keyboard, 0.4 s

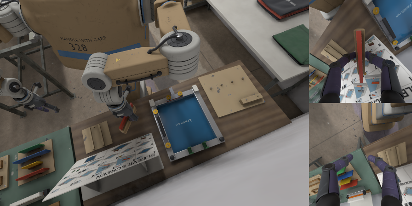R -567 675 278, 0 100 0, 99 0 -11, 37, tips 0 -27 146, 0 26 146. L -158 606 208, -1 100 0, 94 1 -34, 16, tips 0 17 145, 0 -15 146. Base. Camera 836, -6 91 41, 100 7 0

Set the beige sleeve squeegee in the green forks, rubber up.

R> x1 L> d92 r1 s29 e15 x15
